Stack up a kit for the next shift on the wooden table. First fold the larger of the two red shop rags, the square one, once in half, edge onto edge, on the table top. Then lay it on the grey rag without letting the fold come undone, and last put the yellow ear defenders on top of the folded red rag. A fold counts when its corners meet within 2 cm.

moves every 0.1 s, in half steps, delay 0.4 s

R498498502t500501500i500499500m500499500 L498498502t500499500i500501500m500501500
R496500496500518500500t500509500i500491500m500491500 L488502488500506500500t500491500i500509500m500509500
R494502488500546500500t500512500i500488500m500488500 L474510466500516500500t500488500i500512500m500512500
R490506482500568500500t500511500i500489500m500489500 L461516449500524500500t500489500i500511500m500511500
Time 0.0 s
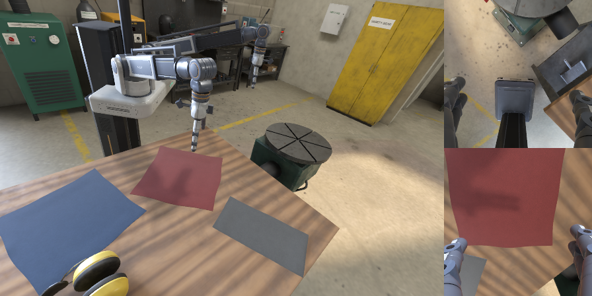C537 R490609409500600500507500600126t500425646i512574647m488574647e474553427 L555589531500600501494501400126t500575645i512426647m488426647e533535540

R490508480500576500500t500508499i500490499m500490499 L457518445500526500500t500491500i500511500m500511500
R490508480500576500500t500507500i500489500m500489500 L457518445500526500500t500493500i500511500m500511500
R490506480498576500500t500506500i500489500m500489500 L459520447500526500500t500494500i500511500m500511500
R490506480498576500500t500506500i500488500m500488500 L459520447498526500500t500494500i500511500m500511500
R490508480500576500500t500507500i500489500m500489500 L459518447498526500500t500494500i500511500m500511500
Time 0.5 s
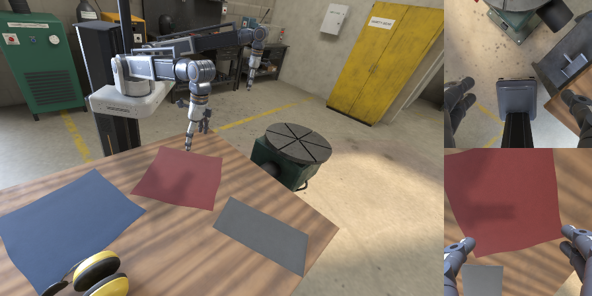C537 R489610406499600501539500592107t500437646i512561647m488561647e474554425 L550592524500600501482501402108t500563646i512438647m488438647e529537535

R490508480500574500500t500508500i500489500m500489500 L457516447500526500500t500493500i500511500m500511500
R490506480500574500500t500508500i500495500m500495500 L457518445500526500500t500492500i500510500m500510500
R490506482498576500500t500508500i500495500m500495500 L459520445500526500500t500491500i500505500m500505500
R492508482498576500500t500509500i500496500m500496500 L459520447498526500500t500491500i500504500m500504500
R492508482500576502500t500509500 L459518447498526500500t500491500
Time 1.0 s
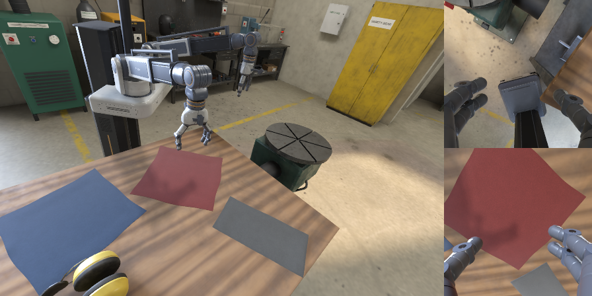C537 R487613401499600501588500548081t500447646i512545647m488545647e472556420 L540597510501600500460501408082t500553646i512454647m488454647e520542523

R490506480500576500500t500501500i500496500m500496500 L457516447498524500500t500500499i500504499m500504499
R490506480500576500500t500512498i500488498m500488498 L459518447500524500500t500490498i500511498m500511498
R490506480498574500500t500504499i500497499m500497499 L459518447500526500500t500496499i500503499m500503499
R490506482498574500500t500514498i500492499m500492499 L459518447500526500500t500486498i500507499m500507499
R490508482498576500500t500497501i500506501m500506501 L459518447500526500500t500501501i500494501m500494501
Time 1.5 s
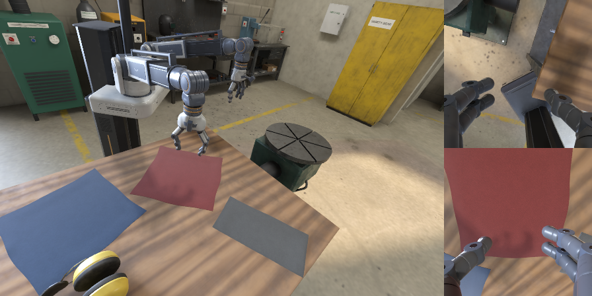C537 R485615396499600501600501490063t500458646i512538647m488538647e471558416 L531602497501600500442501418063t500542646i512462647m488462647e511547512

R490508480500576500500t500496501 L457518447498526500500t500503501
R492508480500576500500 L459518447498526500500i500494501m500494501
R490506480498576500500 L459518447500526500500
R490506482498576500500 L459518447500526500500
R490506482498576500500 L457518447500526500500
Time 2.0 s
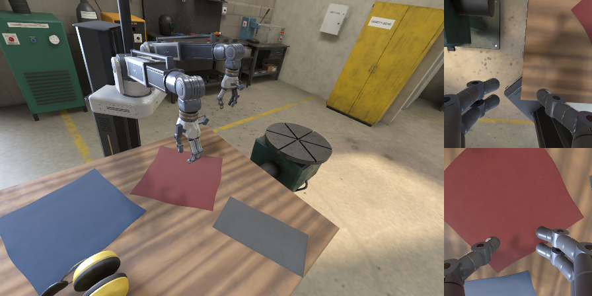C537 R483618390499600501568501426048t500467645i512532646m488532646e470560411 L520608482501600501424501435049t500533645i512467646m488467646e502551500

R490506482498574500500 L459518447498526500500
R490506482498574500500 L459518447498524500500
R492506480500576500500 L459518447500524500500
R492508480500576500500 L459518447500526498500
R490508480498576500500 L459518447500526498500
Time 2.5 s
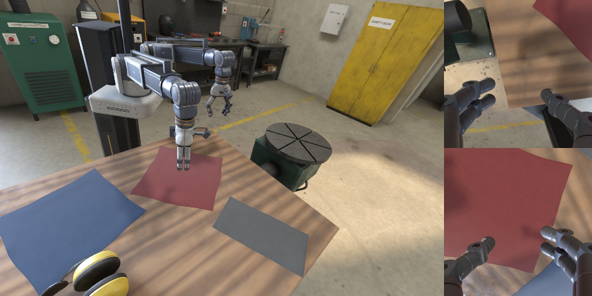C537 R480620385499600501508501400058t500462646i512537647m488537647e468562406 L509613468501600501411501454057t500538646i512463647m488463647e494556487

R490506482498576500500 L459518447498526500500
R492504482498576500500 L459518447498526500500
R492506482498574500500 L459518447500526500500
R490508482498574502500 L459518447500526500500
R490508480498576500500 L459518447500526500500
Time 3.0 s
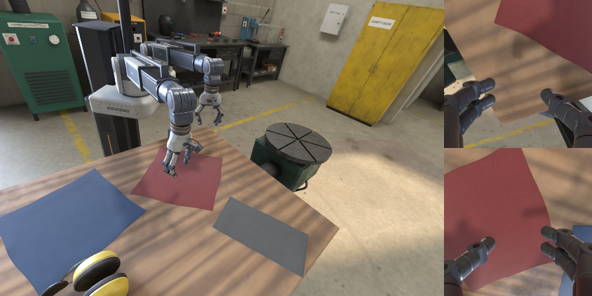C537 R478623379499600501445500417058t500462646i512537647m488537647e467564401 L499618453502600501403502475057t500538646i512463647m488463647e485560475

R490506480498576500500 L459518447500526500500
R490506482498576500500 L459518447500526500500
R492506482498576500500 L459518447498524500500
R494504486498558500500 L469514460498518500500
R496500494500528500500 L484506480
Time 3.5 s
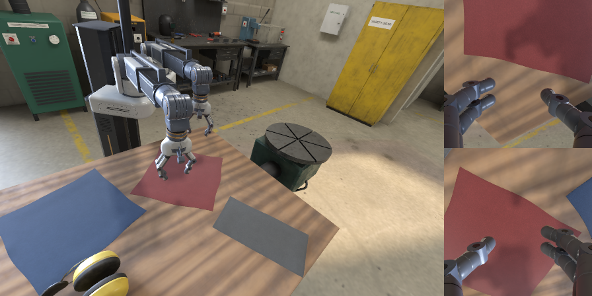C537 R476625374499600500405499468058t500462646i512537647m488537647e466566396 L489624439502600500400502498057t500538646i512463647m488463647e477564463

L496498498
hold
hold
hold
hold
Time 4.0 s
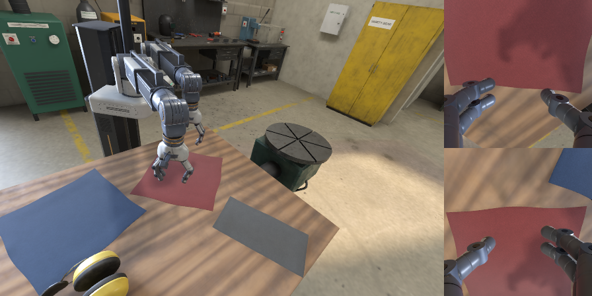C537 R475627370498600501401498513058t500462646i512537647m488537647e464567393 L482627429502600500401502513057t500538646i512463647m488463647e470568452

R498494502 L500496504
R498494504 L500494504
L500494504500502500500
hold
L500498502500500500500
hold
R500502502 L500504502
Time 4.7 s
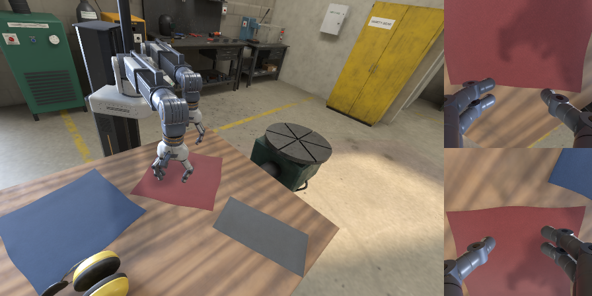C537 R474627371498600501401498513058t500462646i512537647m488537647e464567393 L482627430502600500401502513057t500538646i512463647m488463647e470568453

R502526502 L502528506
R504552504 L504552508
R504566506 L506566510
R504564506 L506566508
R502558504 L504558506
R500548502 L502546504
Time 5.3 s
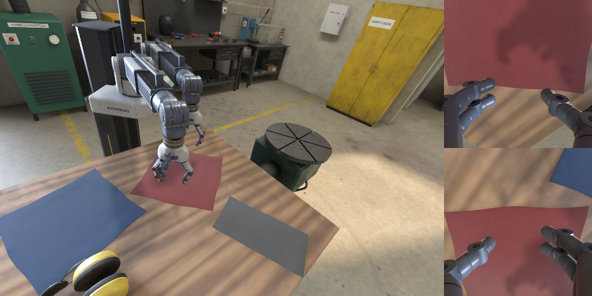C537 R475630371498600501401498513058t500462646i512537647m488537647e464569393 L483631430502600500401502513057t500538646i512463647m488463647e471569453

R498532502 L500532504
R498520502 L498520502
R500514502 L498516502
R500514502 L498514502
L500508502
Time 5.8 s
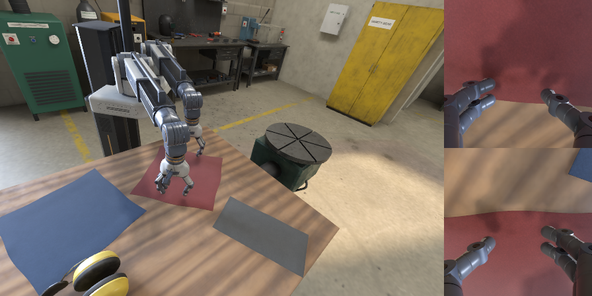C537 R476646371498600501401498513058t500462646i512537647m488537647e465582393 L484646431502600500401502513057t500538646i512463647m488463647e472583454

hold
hold
Rt500501500i500499500m500499500 Lt500499500i500501500m500501500
R500502500t500505500i500495500m500495500 Lt500495500i500505500m500505500
R500504500
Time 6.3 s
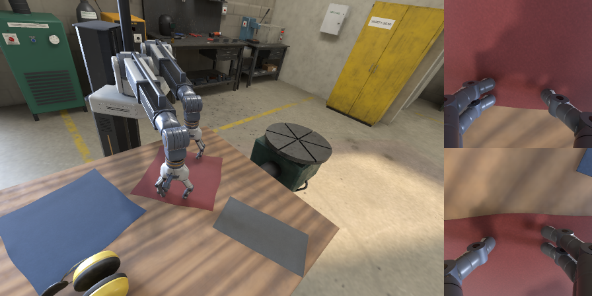C537 R476649372498600501401498513058t500462646i512537647m488537647e465586393 L484648431502600500401502513057t500538645i512463647m488463646e472586454

Rt500505500i500495500m500495500 Li500505500
R500504502t500505500i500495500m500495500 L500508502t500495500i500505500m500505500
Rt500505500i500495500m500495500 Lt500495500i500505500
Rt500505500i500495500m500495500 L500506502i500505500m500505500
Rt500505500i500495500m500495500 Lt500496500i500505500m500504500
Rt500505500i500495500m500495500 Lt500496500i500505500m500504500
Rt500505500m500495500 Lt500496500i500505500m500504500
Rt500505500i500495500m500495500 Lt500496500i500505500m500504500
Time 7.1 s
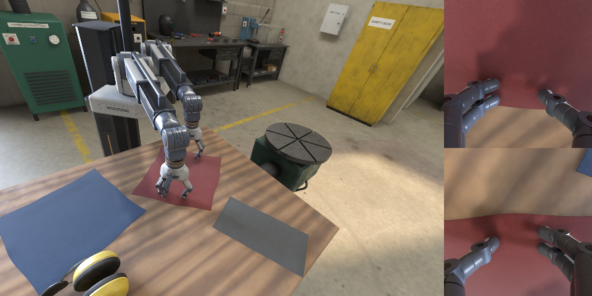C537 R476649371498600501401498513047t500468646i512531646m488531647e465586393 L484648431501600499401502513047t500533645i512469646m488469646e472586454

Rt500505500m500495500 Lt500496500i500505500m500504500
Rt500505500i500496500m500495500 Lt500496500i500505500m500504500
Rt500505500i500496500m500495500 Li500505500m500504500
Rt500505500i500496500m500495500 Lt500496501m500504501
Rt500505500i500496501m500495500 Li500504501m500503501
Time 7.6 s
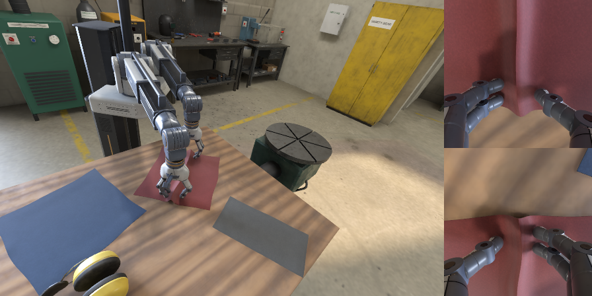C537 R476649371499600501401498513035t500473646i512526646m488525647e465586393 L484648431501600499401502513037t500529645i512475646m488474646e472586454

Rt500505500i500496501m500495500 Lt500497501i500504501m500504501
Rt500505499i500496500m500496500 Lt500496500i500505500m500505500
Rt500505500i500496500m500495500 Lt500495500i500506500m500505500
Rt500505500i500496500m500495500 Lt500495500i500506500m500505500
Rt500504500i500496500 Lt500496500i500505500m500505500
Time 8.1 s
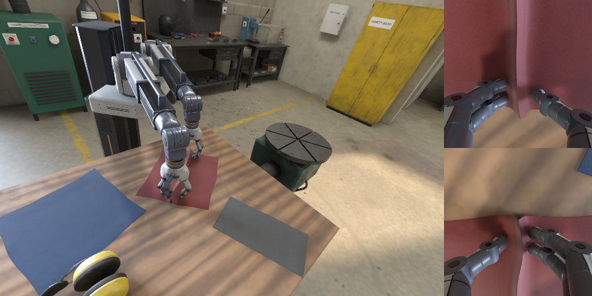C537 R476649371499600500401499513024t500478646i512520646m488519646e465586393 L484648431501600499401502513027t500524645i512481647m488480646e472586454

Rt500505500i500496500m500496500 Lt500496500i500505500m500504500
Rt500505500i500496500m500496500 Lt500496500i500505500m500504500
Rt500505500m500496500 Li500505500m500504500
Rt500505500i500497501m500496500 Lt500497501i500505500m500504501
R498494502t500505500i500496501m500495500 L498498502t500496501i500505500m500504501
